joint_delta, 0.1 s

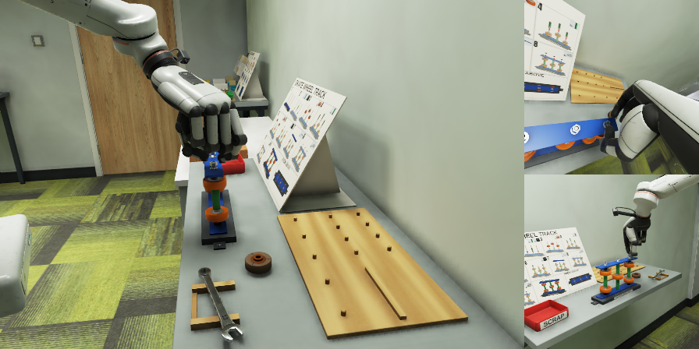R joints 1 -6 121 -60 58 65, 549 -123 959, 2 -5 -100, 55 -83 5, 10, tips 25 44 155, 25 89 157, 9 61 105, -14 57 93, -31 55 84. Torso joints 406. Base. Camera 313 -785 1192, 43 83 -35, 88 -47 -2

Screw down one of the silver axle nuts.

R502495484514517470499t500500500i500500500m500500500l501500501 B500500500
